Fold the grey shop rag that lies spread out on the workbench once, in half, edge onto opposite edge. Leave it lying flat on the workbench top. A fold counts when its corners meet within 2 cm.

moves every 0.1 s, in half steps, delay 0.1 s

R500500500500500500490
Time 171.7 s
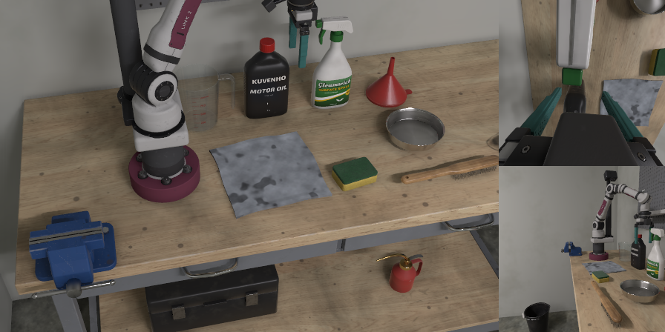C544 R531736597500600500521500402080

R503504486
R504510463500498500468
R509522439500496500500
R511534421500496500463
R510548417500494500500
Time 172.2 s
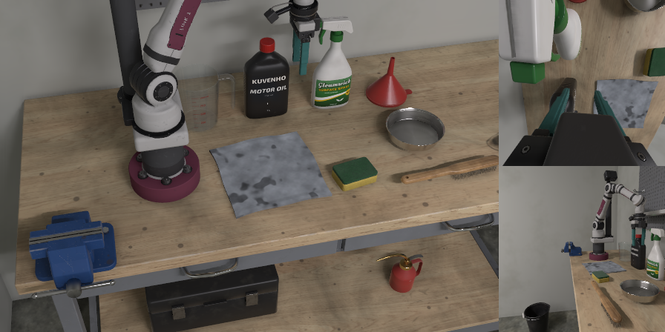C544 R533741585500600501523501403034

R508562422498494499500
R506574434498494499500
R506584447498494499500
R503580463498494499500
R501566479498496499500
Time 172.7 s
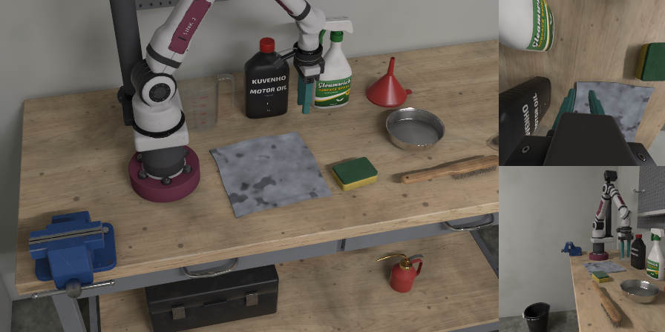C544 R535761568500600501529501404026

R500544489498498499500
R499518496
hold
hold
R482520509
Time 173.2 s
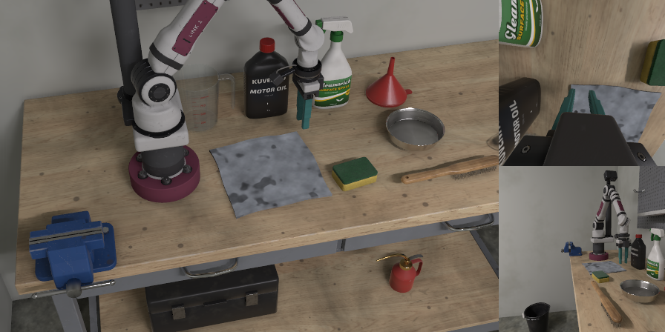C544 R535766567500600500529500404026

R467540516
R473548512
R485548505
R495540502
R498526499
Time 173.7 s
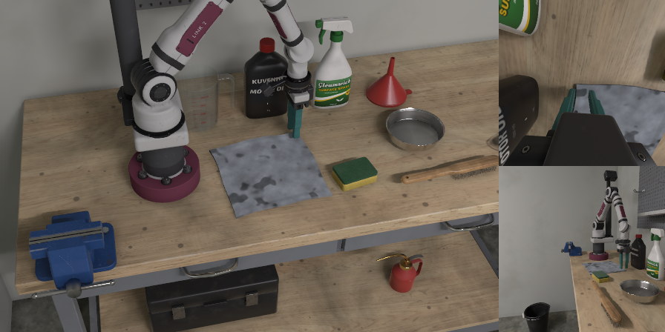C544 R529778569500600500530500404026

R501512498
R501504496500500500490
R502504494500500500490
R503504492500500500490
R502504494500500500492
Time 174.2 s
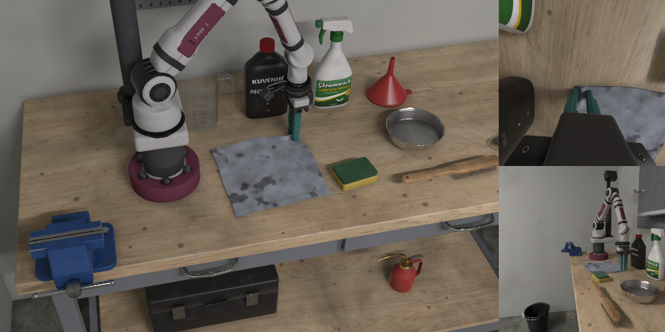C544 R530779568500600500530500404015

R502504494500500500493
R502504494
R503504492500500500495
R500502494
R499502496
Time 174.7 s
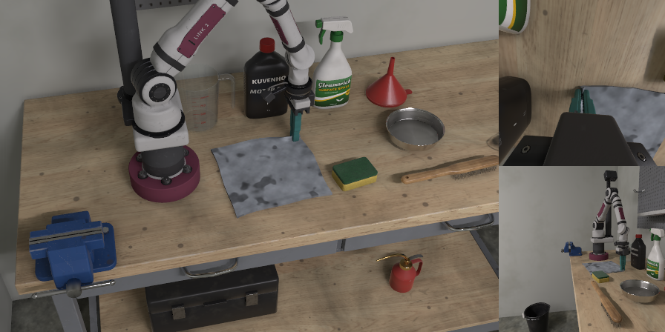C544 R530779567500600500529500404003

R501502496
hold
hold
hold
R501484498
R503462492
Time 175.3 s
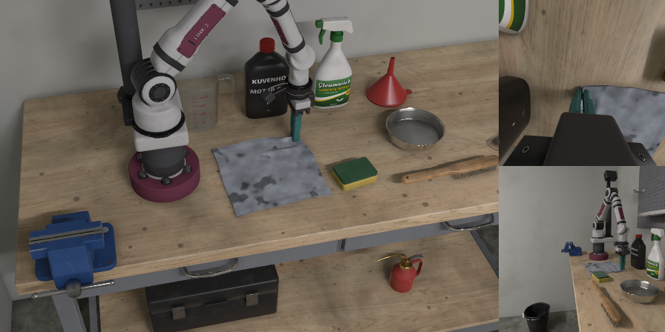C544 R530778567500600500529500404003

R507444481
R511432470
R517432451
R524438437
R529450423
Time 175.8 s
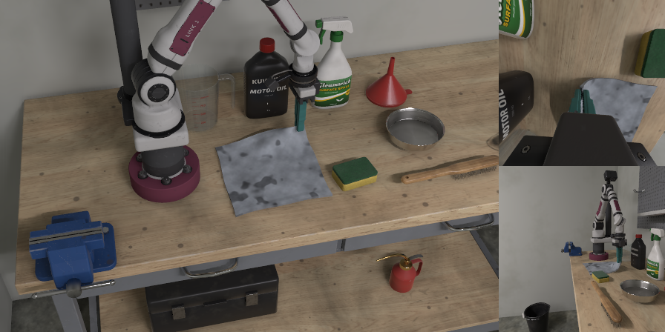C544 R533763558500600501529501404003

R532464414
R534482410
R533500412
R528514421
R524520437
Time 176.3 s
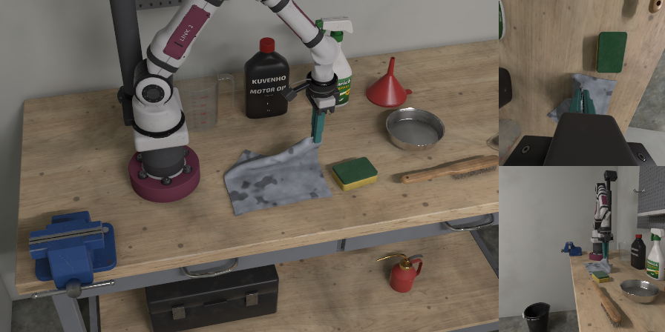C544 R542757535500600501529501404003

R515514463
hold
hold
R500500500
hold
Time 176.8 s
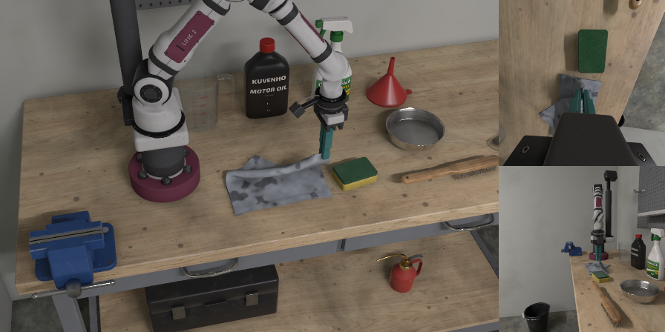C544 R544759529500600500529500404003

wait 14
R505512485
R508526471
R510540465
R510548465
R507548473
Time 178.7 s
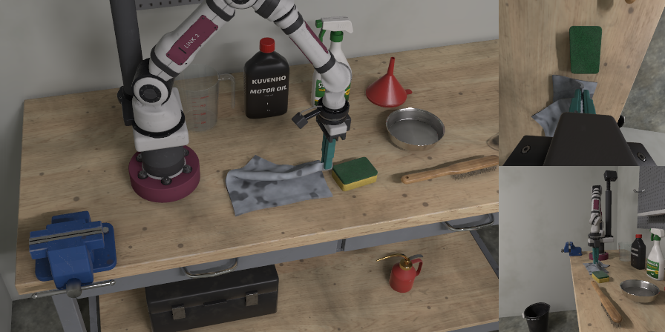C544 R546766523499600500529500404003

R506544483
R503536492
R501526496
R501514498
R500504500500500500529
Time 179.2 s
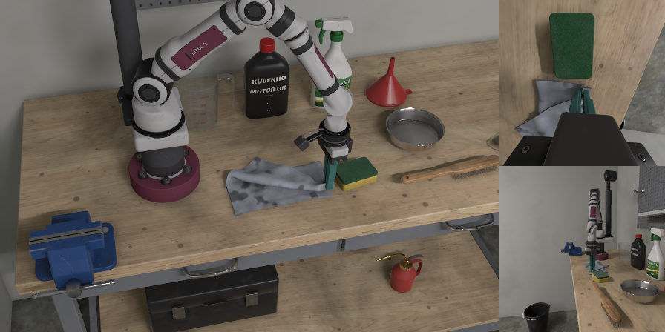C544 R547776519500600500529500404003

hold
hold
hold
hold
hold
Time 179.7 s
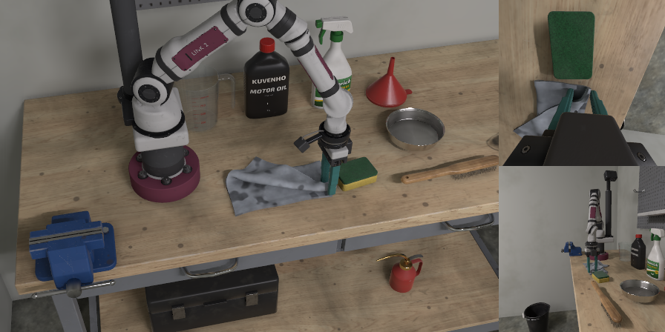C544 R547776519500600500529500404032

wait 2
R497478501
R492458506500502500500
R473454522501508504500
R452458540499514508500
R439470553499516508500
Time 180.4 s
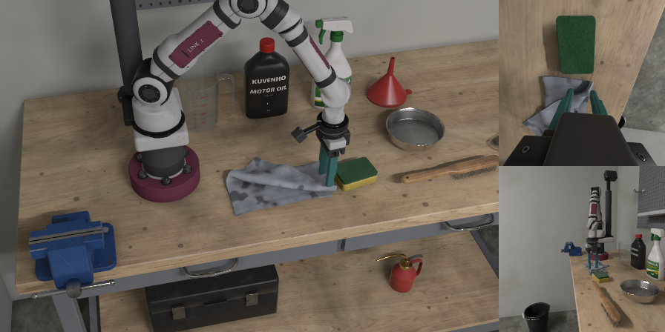C544 R543768523498600500525500403032

R431482556499512508500
R429492558499510508500
R428496560500510506500
R430502560502508507500
R431506556502508507500
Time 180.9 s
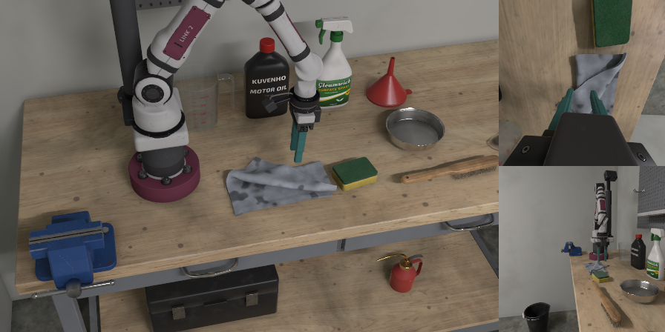C544 R524764538493600498515499401032

R441510547501508504500
R456510535501506504500
R476506519
hold
hold
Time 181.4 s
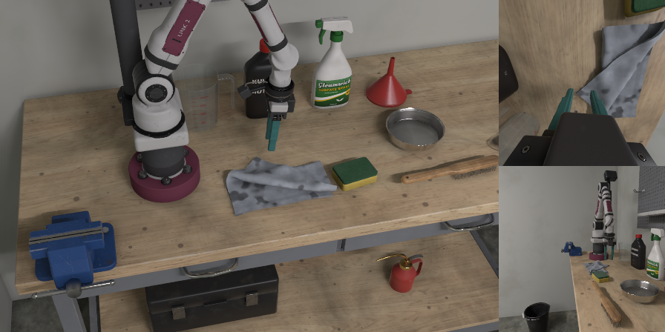C544 R513766547490600498510499400032

hold
R472516501502498501500
R449534501500494500500
R456546499500492500500
R473550499499494502500
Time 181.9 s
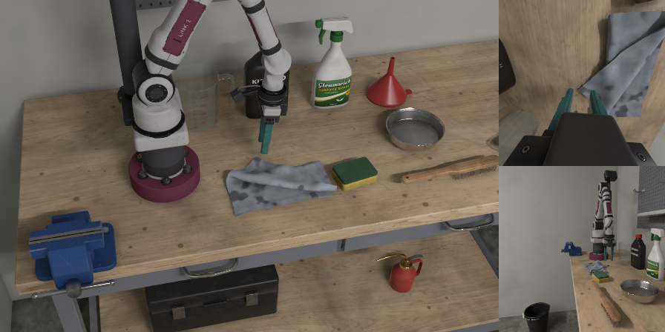C544 R506773547490599499514500401032

R487542500499496502500
R496528501
R501514498
R501504496501500498485
R502504494
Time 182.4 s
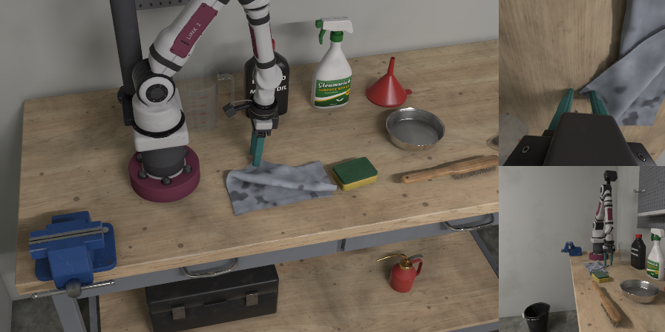C544 R504779547489599498515500401032

R501504492502500501474
R500504494
R502504494500500500500
R502504494
R500504494
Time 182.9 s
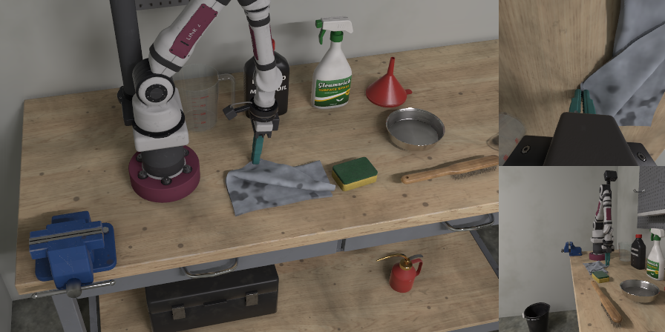C544 R504779545490599498515500401003

R500502494
hold
R501502498
hold
hold
R501484498502504501500
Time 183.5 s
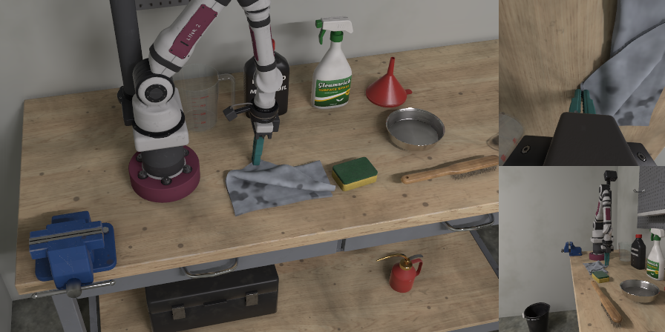C544 R504779545490599498515500401003

R502464494502510501500
R502444488504516501500
R501432479505520504500
R497426465505522504500
R494428451505524504500
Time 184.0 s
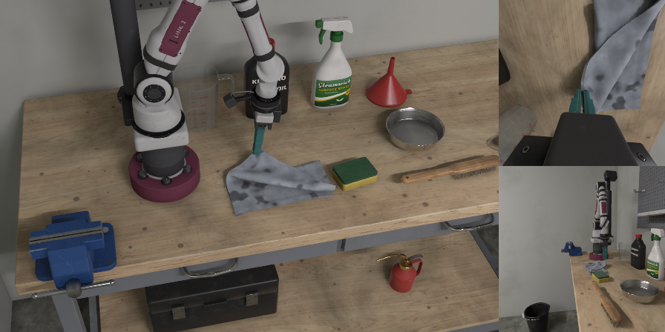C544 R505764540489599504500505400003

R488442437505526504500
R484458424505526504500
R478478418504528506500
R477496415504528506500
R479514427502524505500
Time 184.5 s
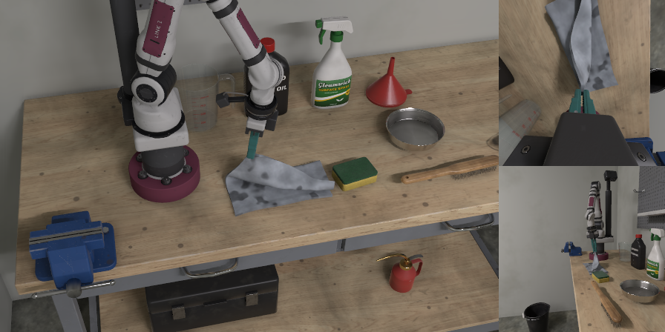C544 R500754520489598515475512404003

R482524443501518504500
R489516466499510502500
hold
hold
R498502499
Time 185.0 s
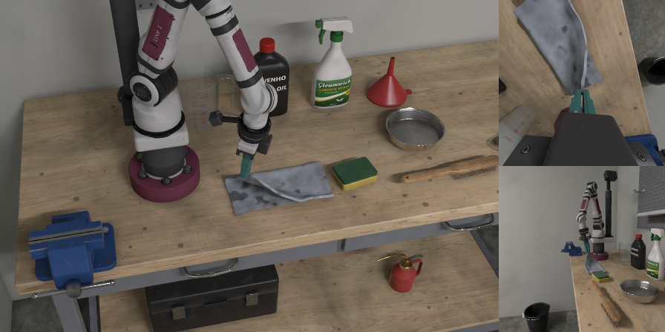C544 R498757512489598517467512407003

hold
R500500500
hold
hold
hold
R499514485501506503500
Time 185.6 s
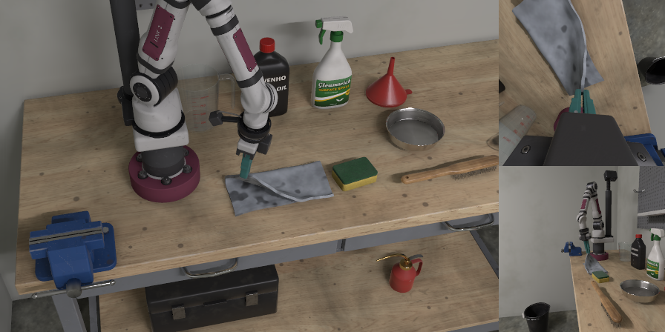C544 R498758512488598517467512406003

R498530470503512503500
R496544463504516501500
R494554464504518501500
R495554473504518501500
R495548483502514501500
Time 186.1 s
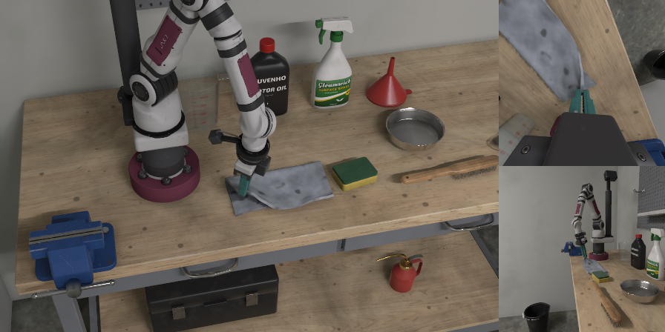C544 R497768504489597522455515412003

R494538492500510500500
R498528495500508500500
R499516497
R500504500498502499529
hold
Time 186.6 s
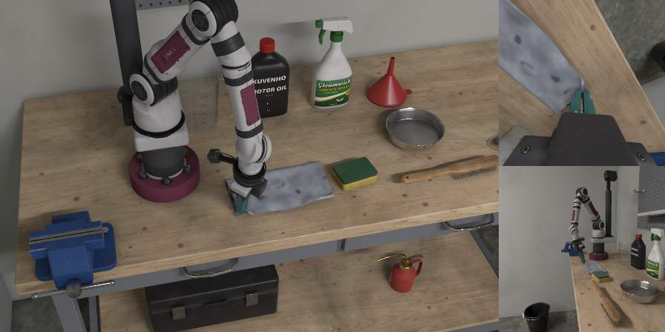C544 R496776502490596524448516416003

hold
hold
hold
hold
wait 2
R504480495
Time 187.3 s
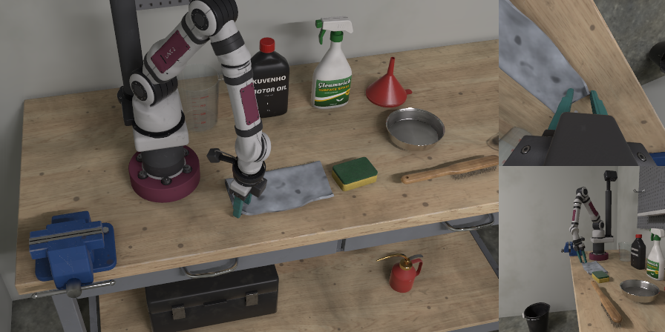C544 R496776502491597524448516416032

R510460491
R526446481
R542440472
R552444465
R561452460
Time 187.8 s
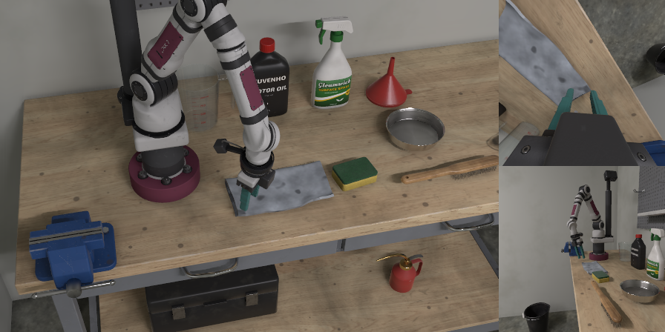C544 R504762496491597524448515416032

R566462457
R568470458
R559478464
R549484470500500500500
R527492484
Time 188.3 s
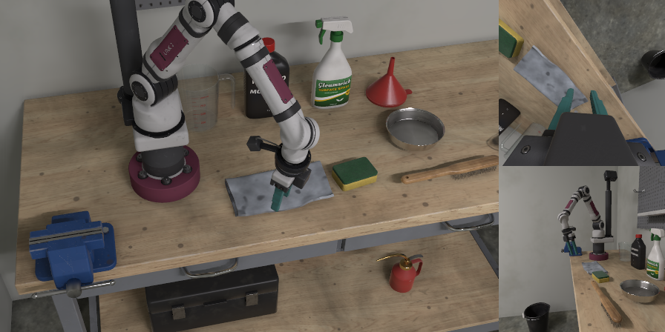C544 R519754487490597524448515416032

R508498494
hold
hold
hold
hold
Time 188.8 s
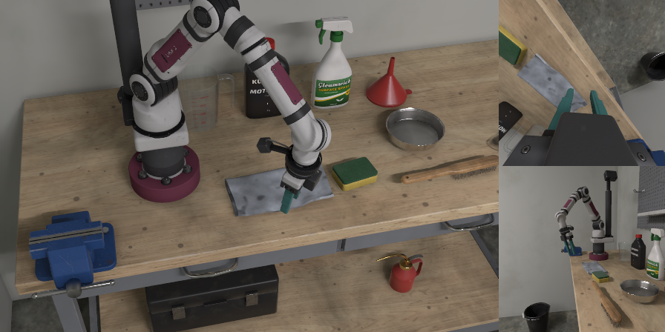C544 R521754486490597524448515416032

hold
hold
hold
hold
hold
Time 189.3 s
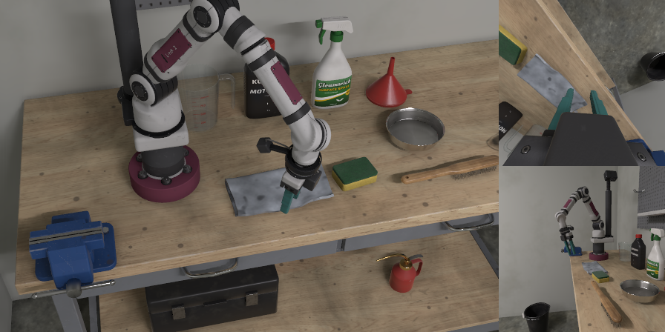C544 R521754486490597524448515416032

done
